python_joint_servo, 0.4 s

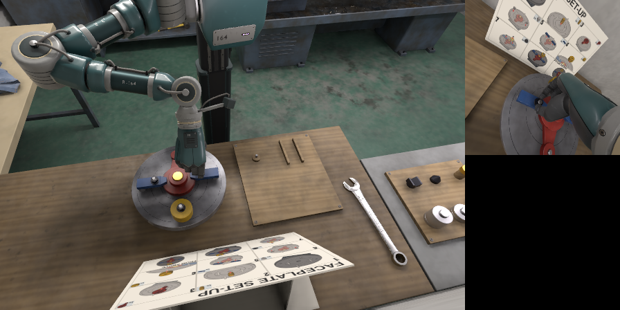R joints 85 65 -101 135 39 -79 92, 444 -184 108, 0 1 -100, 97 -23 0, 5, tips 15 33 124, 16 61 125, 7 45 62, -10 43 56, -22 42 51. Torso joints 752. Base. Camera 840 -230 734, -55 19 -82, 30 95 2
arm.servo_j([1.480, 1.139, -1.769, 2.364, 0.687, -1.375, 1.601])
arm.gripper.move(0.005)
arm.move_thumb(0.015, 0.033, 0.124)
arm.move_index(0.016, 0.061, 0.125)
arm.move_middle(0.007, 0.045, 0.062)
arm.move_ring(-0.010, 0.043, 0.056)
arm.move_little(-0.022, 0.042, 0.051)
torso.move(0.752)
base.move(0.000, 0.000, 0.000)

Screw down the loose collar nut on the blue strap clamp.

arm.servo_j([1.471, 0.902, -1.729, 2.269, 0.859, -1.838, 2.218])
arm.gripper.move(0.000)
arm.move_thumb(0.016, 0.038, 0.123)
arm.move_index(0.016, 0.056, 0.124)
arm.move_ring(-0.011, 0.043, 0.056)
arm.move_little(-0.021, 0.041, 0.051)
torso.move(0.751)
